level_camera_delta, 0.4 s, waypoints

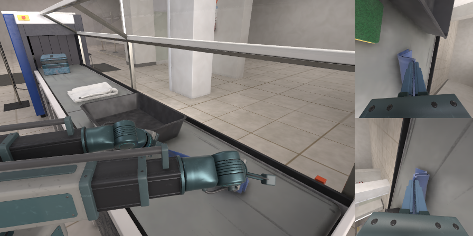R 194 429 493, 39 64 66, -32 77 -56, 3. L -54 429 638, 39 64 66, 32 -77 56, 3. Camera 529, 0 42 91, 100 1 0

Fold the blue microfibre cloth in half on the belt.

R471546451471500516498 L471546451472500517497
